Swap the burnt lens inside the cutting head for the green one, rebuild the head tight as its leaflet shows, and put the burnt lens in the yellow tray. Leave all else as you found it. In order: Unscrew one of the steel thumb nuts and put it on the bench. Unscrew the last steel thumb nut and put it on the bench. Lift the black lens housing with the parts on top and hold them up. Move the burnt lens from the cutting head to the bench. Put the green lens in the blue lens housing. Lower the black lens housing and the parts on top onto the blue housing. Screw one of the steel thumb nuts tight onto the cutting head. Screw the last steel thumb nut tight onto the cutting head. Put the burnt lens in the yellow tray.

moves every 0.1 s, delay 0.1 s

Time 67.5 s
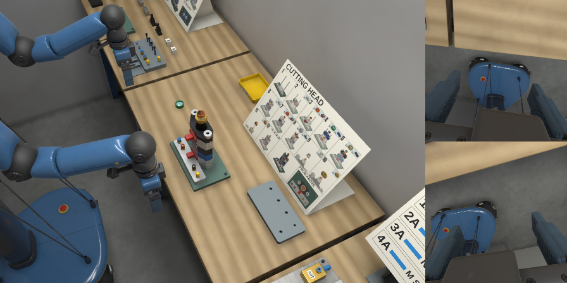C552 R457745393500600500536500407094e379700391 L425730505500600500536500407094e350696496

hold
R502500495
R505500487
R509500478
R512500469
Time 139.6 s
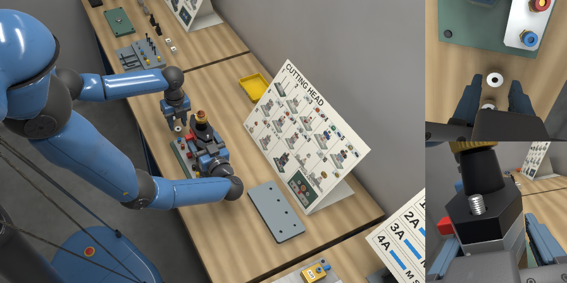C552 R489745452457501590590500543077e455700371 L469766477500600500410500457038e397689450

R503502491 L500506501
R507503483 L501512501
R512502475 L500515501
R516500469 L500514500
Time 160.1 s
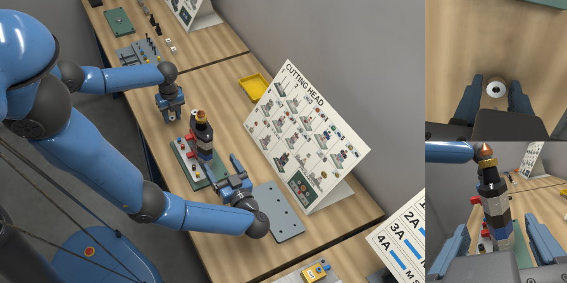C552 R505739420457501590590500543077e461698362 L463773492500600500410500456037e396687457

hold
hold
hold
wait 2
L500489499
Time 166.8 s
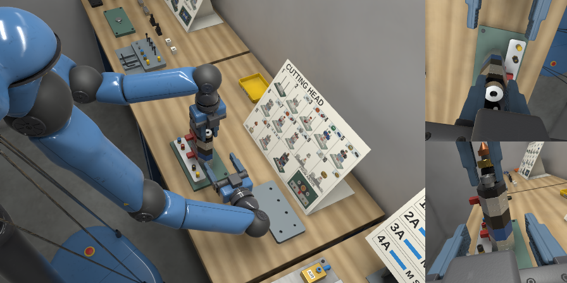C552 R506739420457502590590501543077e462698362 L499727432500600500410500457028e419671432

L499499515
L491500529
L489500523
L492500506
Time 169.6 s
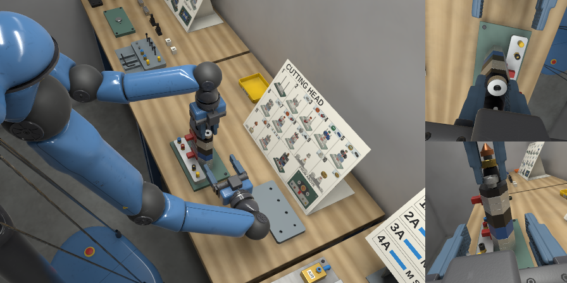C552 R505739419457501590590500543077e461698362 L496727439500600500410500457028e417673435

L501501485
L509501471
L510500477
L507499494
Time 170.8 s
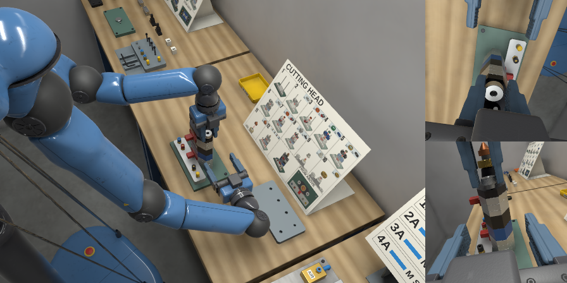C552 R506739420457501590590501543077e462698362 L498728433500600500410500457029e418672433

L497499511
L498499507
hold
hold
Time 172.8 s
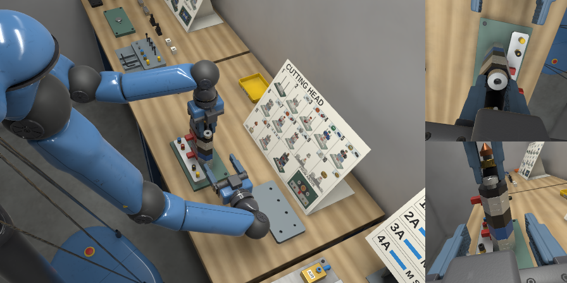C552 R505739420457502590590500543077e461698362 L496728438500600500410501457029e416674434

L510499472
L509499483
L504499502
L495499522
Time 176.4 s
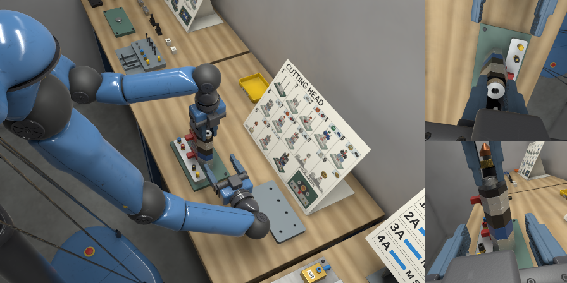C552 R505739420457501590590500543077e461698362 L498727435501600500408501461025e418673434

hold
hold
hold
hold
L500500501500502500515
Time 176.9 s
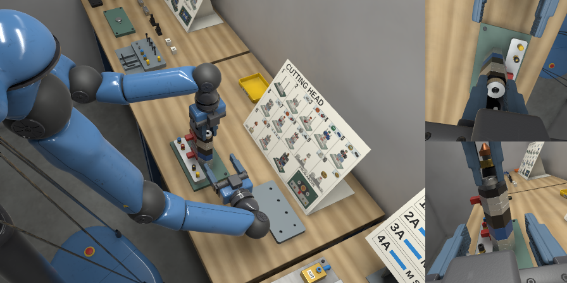C552 R505739420457501590590500543077e461698362 L498727436501600500412501453025e418673434

R499499501499501500503 L500498501501505500507
R496497504496504498500 L499490501500504500500
R493494507492507496494 L499479501499502500511
R489490509488510496500 L499465504495500500500
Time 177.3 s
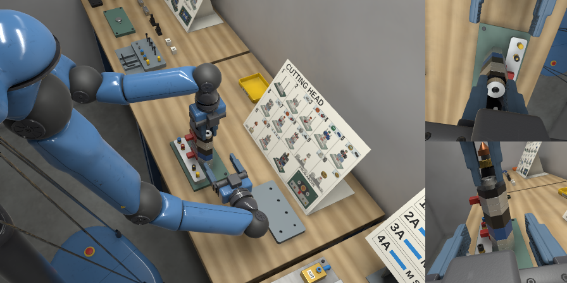C552 R505739421461507592592501539077e453701362 L498727436500600499410499457029e418673434

R486488509485512495500 L496462505492498500500
R486488509483514495490 L496466511490498499508
R487489509480516496500 L499470519489499498500
R488490509478516497496 L501478529489500496504
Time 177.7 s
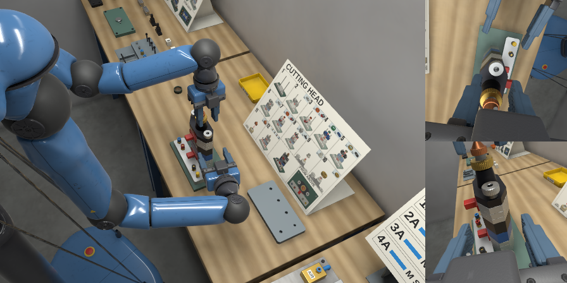C552 R499734425480532593598501520068e430705360 L496710440502599487411496455040e419670441

R488491507477516498500 L501488538490500494500
R485490503477516500496 L500496545491500494503
R480489500479518502500 L498501548492500494500
R474488495482521502495 L497504548493500494500
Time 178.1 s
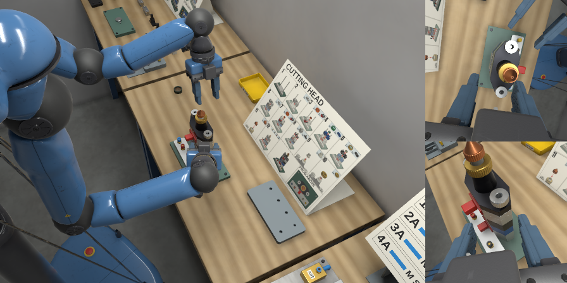C552 R493729427503563577600502494060e415703354 L497706457510596472410497456047e417670453

R467486490487524502500 L497507548494500494500
R467486487492523501500 L497508543495500495503
R474490488496518501500 L497506533496500496500
R483494491499511500500 L499504521498500497500
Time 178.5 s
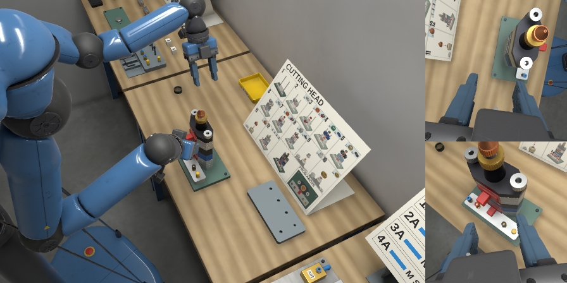C552 R479724423525576560592501461055e403698339 L495709477517591463410500456050e414667465

R493498496500505500500 L501502509
R500500499500501501503 L501501502500500500500
R501500500 L500500500
hold
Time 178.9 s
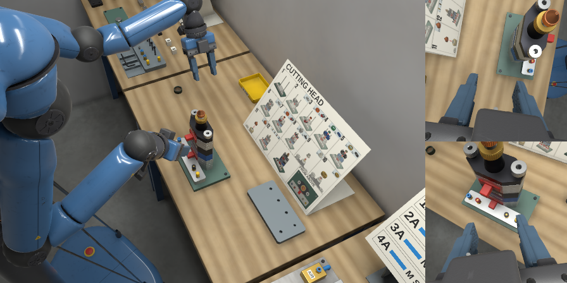C552 R476723421529577558589501455055e402697336 L495710481519591462410501456050e414666466

hold
R499500500500500500495
hold
hold
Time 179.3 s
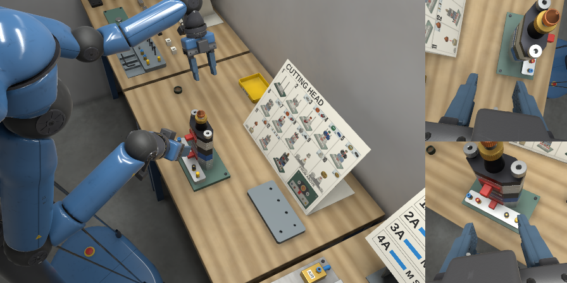C552 R476723421528577558589501455057e402697336 L495710481519591462410501456050e414666466

hold
hold
hold
L500500501
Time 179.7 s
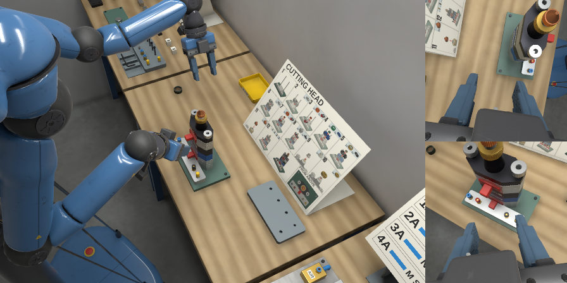C552 R476723421528577558589501455053e402697336 L495710481519591462410501456050e414666466

L499500502
hold
hold
hold
B501501502
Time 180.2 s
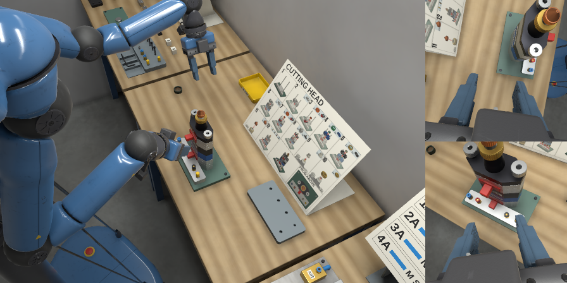C552 R476723421528577558589501455053e402697336 L495710482519591462410501456050e414666467

B506506509
B512514520
B518522531
B523528540
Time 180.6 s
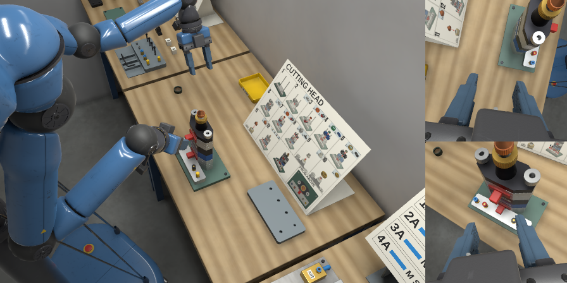C552 R473723433525576560592502460053e403697344 L489709494521591464413501451050e408666476

R498500506 B527533547
B530537552
B531538555
B530537554
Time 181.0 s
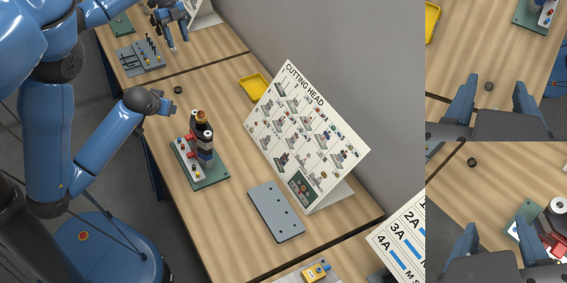C552 R459723470515577562597501475053e405697370 L465710533527591467422501438050e389666500

B528535551
B526532547
B522527539
B517521530
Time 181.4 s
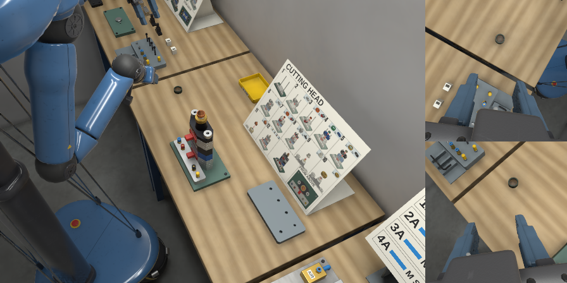C552 R442723499506577564599501489053e403697392 L438710562531591471431501427050e368666519

B511513520
B505505509
hold
hold
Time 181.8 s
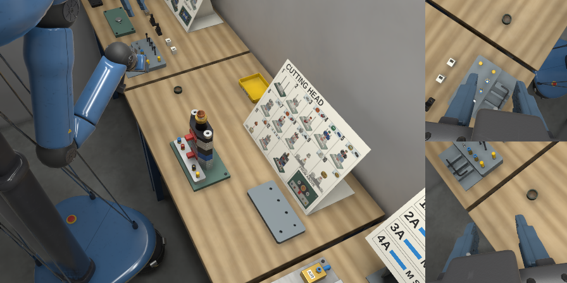C552 R437723506504577564600501493053e402697398 L431710569532590472434501425050e363666523

hold
hold
hold
hold
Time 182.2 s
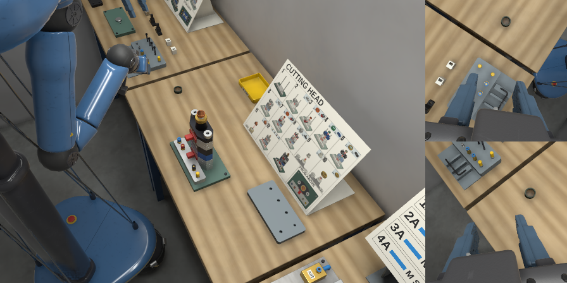C552 R438723505504577564600501493053e402697397 L432710568532591473434501425050e363666523

hold
hold
hold
R501502499 L501501499
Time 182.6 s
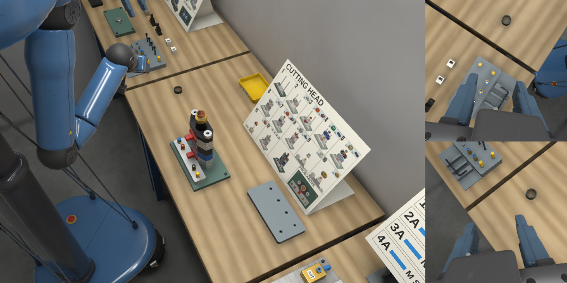C552 R438723505504577564600501493053e402697398 L432710568532591473434501425050e363666523

R500508500e500508500 L499508500e500508500
R499515501e500517500 L499516501e500517500
R499519501e500521500 L499520501e500521500
R500518500e500520500 L500518501e500519500
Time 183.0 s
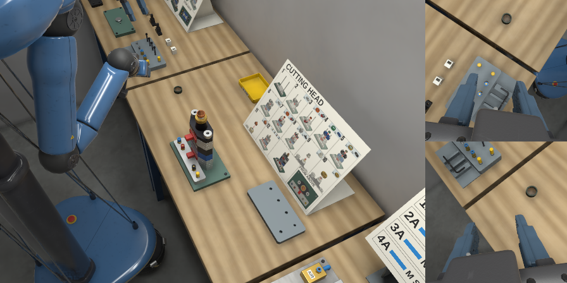C552 R437729505504577564600501493053e402703397 L432716568532591473434501425050e363672523

R500513499e500514500 L500512500e500514500
L501504499
hold
hold
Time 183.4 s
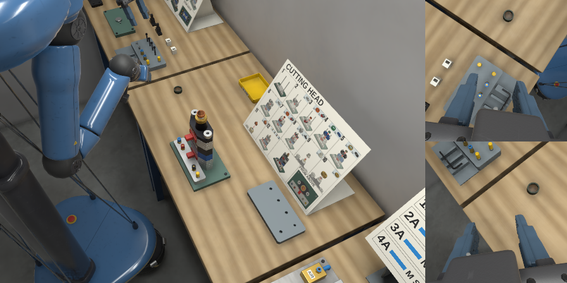C552 R438732505504577564600501493053e402707397 L432719568532591473434501425050e363675523

hold
hold
R508505505
R517512511
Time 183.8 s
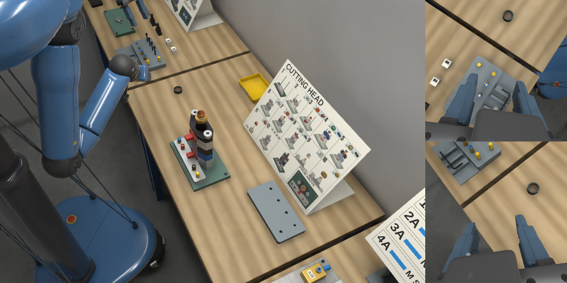C552 R439733506504577564600501493053e402707399 L432719568532591473434501425050e363675523

R526518516
R532523520
R534526523500501499500
R534526523
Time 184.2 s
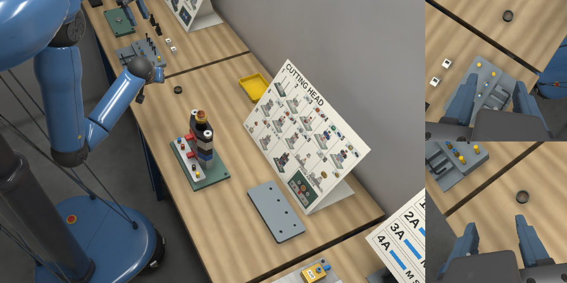C552 R452743515504577564600501492053e405711412 L432719568532591473434501425050e363676523

R532526522
R530526521
R522524519
R513523516
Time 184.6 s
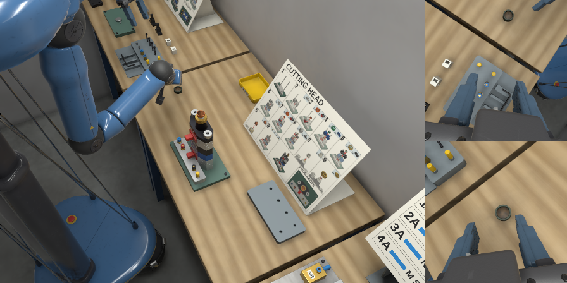C552 R465755524504577564600501492053e413714424 L432719568532591473434501425050e363676523

R505522513
R501519511
R500511506
hold
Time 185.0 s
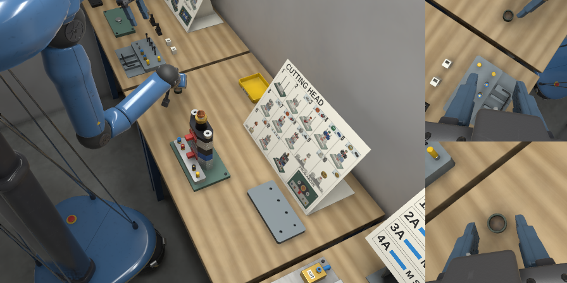C552 R466763529505577564600500492053e416714427 L432719568532591473434501425050e363675523

hold
R499508505
R499516512
R500519513
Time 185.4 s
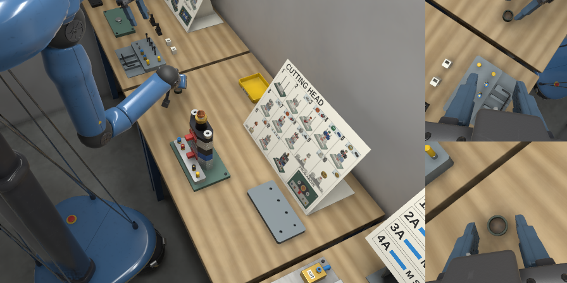C552 R466766531505577564600500492053e417714429 L432719568532591473434501425050e363675523

R501518510
R501510506
hold
L499499499
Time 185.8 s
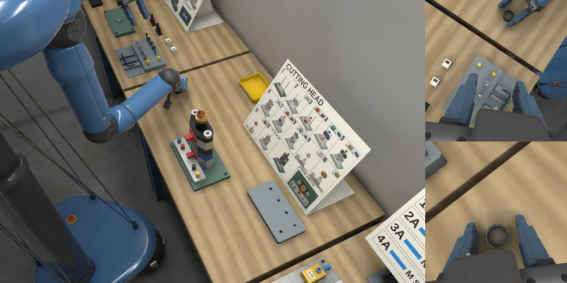C552 R466771535505577564600500492053e419714432 L432719568532591473434501425050e363675523

R499499499500500500460
R500500499500500500460
R500500500500500500460
R500500500500500500460
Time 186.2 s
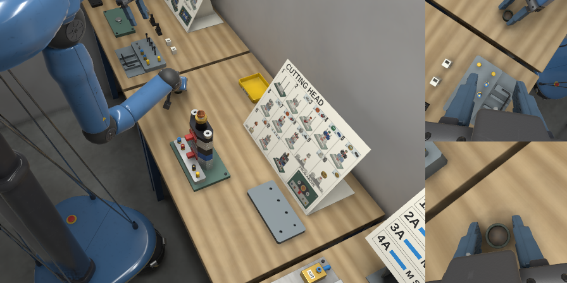C552 R466771534505577564600500492034e419714432 L432719568532591473434501425050e363676523

R500500500500500500467
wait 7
R500500501
hold
hold
hold
R500488500
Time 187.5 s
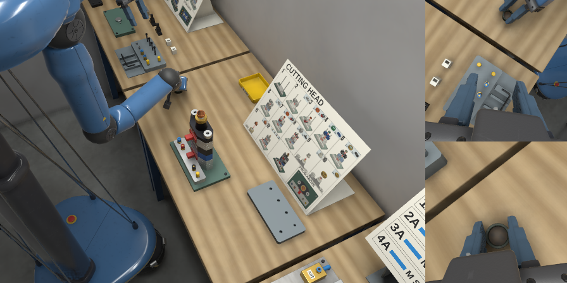C552 R466771535505577564600500492033e419714432 L432719568532591473434501425050e363676523

R501476500500501500500
R504474500500504500500
R509478500500507500500
R521485500500509500500
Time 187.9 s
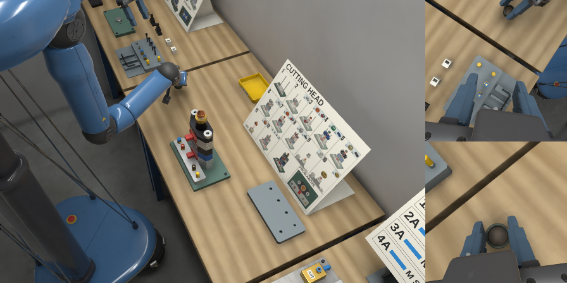C552 R468762535508577564599500488033e418714431 L432719568532591473434501425050e363676523

R534492500500512500500
R546497500500513500500
R553498501500514500500
R556499501500515500500
